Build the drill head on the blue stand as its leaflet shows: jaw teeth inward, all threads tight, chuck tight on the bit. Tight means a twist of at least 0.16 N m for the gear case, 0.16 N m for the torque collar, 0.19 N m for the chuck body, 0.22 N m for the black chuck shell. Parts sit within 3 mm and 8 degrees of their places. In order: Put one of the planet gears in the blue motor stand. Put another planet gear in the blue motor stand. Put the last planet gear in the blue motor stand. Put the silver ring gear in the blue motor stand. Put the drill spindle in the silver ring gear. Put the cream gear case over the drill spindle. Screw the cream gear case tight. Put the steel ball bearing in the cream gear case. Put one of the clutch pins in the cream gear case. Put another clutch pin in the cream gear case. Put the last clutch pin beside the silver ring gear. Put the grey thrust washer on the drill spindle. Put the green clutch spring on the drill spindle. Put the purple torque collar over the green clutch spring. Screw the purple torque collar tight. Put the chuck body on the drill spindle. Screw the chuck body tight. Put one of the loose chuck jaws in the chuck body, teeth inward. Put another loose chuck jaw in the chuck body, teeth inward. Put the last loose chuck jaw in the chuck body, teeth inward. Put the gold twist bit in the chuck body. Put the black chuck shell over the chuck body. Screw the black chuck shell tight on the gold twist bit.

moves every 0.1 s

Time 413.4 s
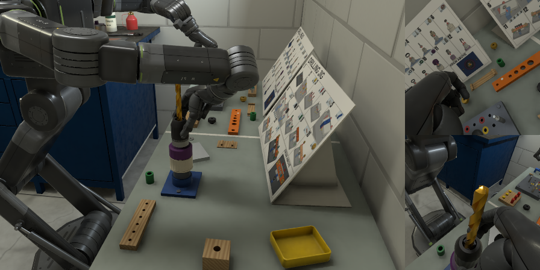C527 R485592441454588488474500597052t515513624i524580625m506580625r490540566l479539560e443540409 L502592571500600499401500514033t515486608i516420609m506456574r490459566l478460560e438541644

hold
hold
Rt500503500i500496500m500497500
Rt500505500i500495500m500496500
Ri500495500m500496500
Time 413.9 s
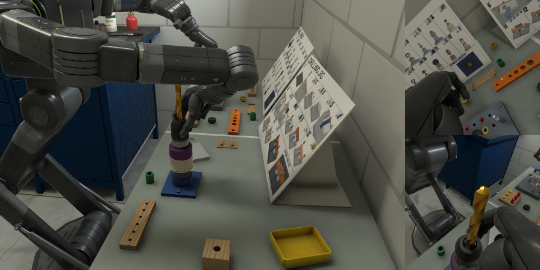C527 R485592441454588488474500597047t515515624i524577626m506578625r490540566l479539560e443540409 L502592571500600499401500514033t515486608i516420609m506456574r490459566l478460560e438541644

Rt500504500i500495500m500496501
Rt500504500i500495500m500496501
Ri500494500m500496500
R499499500500501500500t500499500i499500500m500494500
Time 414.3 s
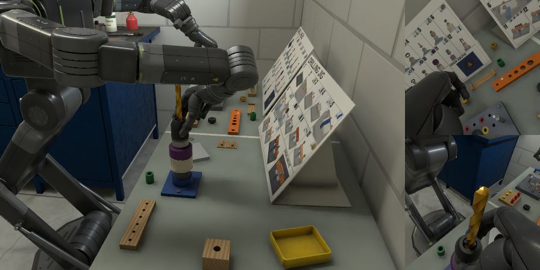C527 R485592441454588488474500597039t515519624i524573626m506573626r490540566l479539560e443540409 L502592571500600499401500514033t515486608i516420609m506456574r490459566l478460560e438541644

R499499499500506500500t500503499i499497499m500498499
R499500498500513500500t500509499i499495499m500497499r500500498l500501498
R499500496500523500500t501514498i500493499m500496498r500500497l501500497
R499500496500534500500t501510499i500494499l501500497
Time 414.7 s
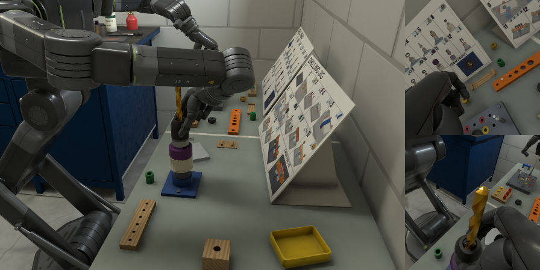C527 R485592441453588495490500599037t515520624i524572626m506572625r490540564l479539558e439541405 L502592571500600499401500514033t515486608i516420609m506456574r490459566l478460560e438541644

R498500495500546499500t502511499i499493499m500495499r500500497l501500497e454499461
R497500494500556499500t502512498m500494498r500500497e438496455
R496500493500561500500t502514497i499492498l500500498e429494457
R495500494501561500500t502514497i499491498m500494498r500500497l500500498e427493464
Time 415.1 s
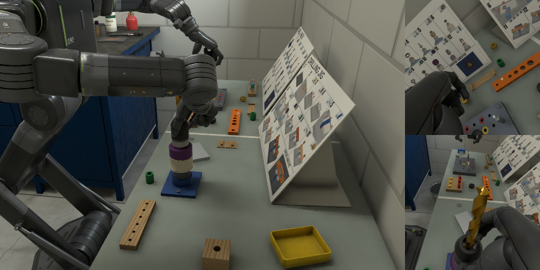C527 R485592440460588525555501584037t515520624i524572626m506572625r490540561l479539555e419540390 L502592571500600499401500514033t515486608i516420609m506456574r490459566l478460560e438540644

R495500496500555500500l500500498e436489474
R495500497500549499500r500501497l500501498e446487482
R496500498500544500500l500501498e459488489
R496500499500538500500
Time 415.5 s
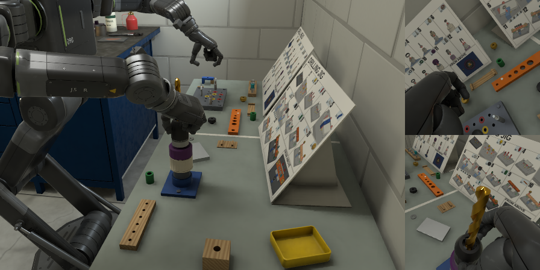C527 R484592440485588544595501531036t515521624i524572625m506572625r490540558l479540552e398536382 L502592571500600499401500514033t515486608i516420609m506456574r490459566l478460560e438541644

R496500500500533500500
R496500500500530500500r500501499l500501499
R496500500500529500500
R496500501500531500500
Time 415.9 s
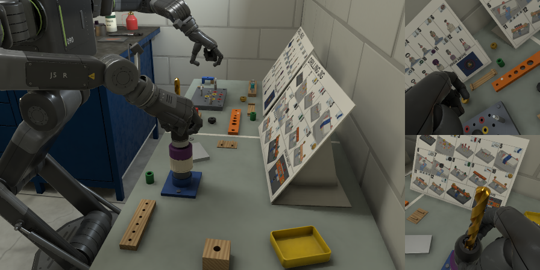C527 R484592440504588547600500491036t515521624i524572625m506572625r490541557l478541551e390534381 L502592571500600499401500514033t515486608i516420609m506456574r490459566l478460560e438540644

R497500501500533500500r499502499l500501500e498511501
R497500501500534500500
R497501502500538501500e517518503
R497500503500545501500
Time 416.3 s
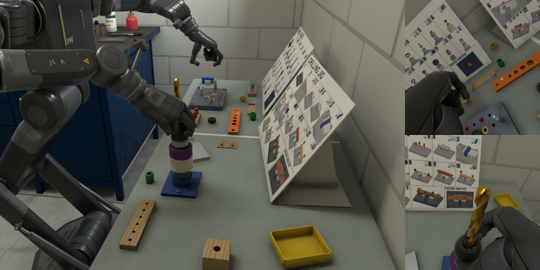C527 R483592440524588540586500448036t515521624i524572625m506572625r490543556l478542551e391538381 L502592571500600500401500514033t515486608i516420609m506456574r490459566l478460560e438540644

R497500504500553500500e557519514
R497500504500559500500t503514497e578513526
R498500505499556500500e581513534
R499499503498538501500e556509527
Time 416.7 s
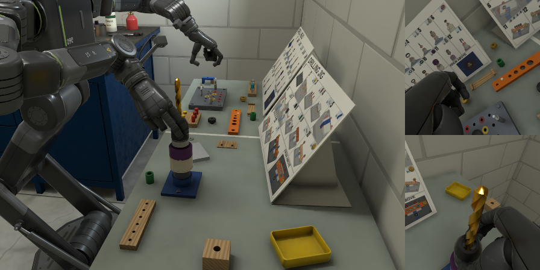C527 R483592440545588516531501405036t515520624i524572625m506572625r490543556l478542551e416544389 L502592571500600500401500514033t515486608i516420609m506456574r490459566l478460560e438541644

hold
R499499499499504501500
hold
hold
